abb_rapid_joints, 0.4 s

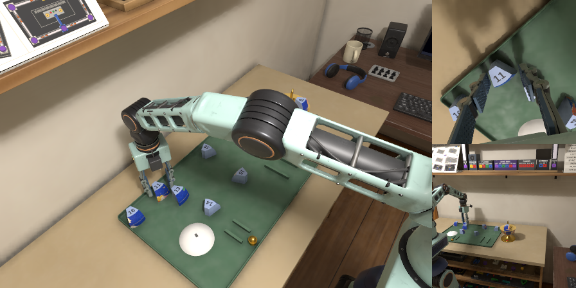R joints -17 73 -20 46 21 63 26, 697 117 47, 0 0 -100, -42 -91 0, 54. Torso joints 430. Base. Camera 198 425 791, 45 -53 -72, -78 -63 -3
MoveAbsJ [-17.4,73.4,-19.6,46.0,21.3,63.4,26.4], vmax, fine, tool0;
g_MoveTo 54.5;
Set_torso [430.0];
Set_base [0.0,0.0,0.0];

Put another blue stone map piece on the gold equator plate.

MoveAbsJ [-17.6,73.1,-19.6,46.9,21.3,62.4,26.3], vmax, fine, tool0;
g_MoveTo 30.5;
Set_base [0.1,0.0,0.0];
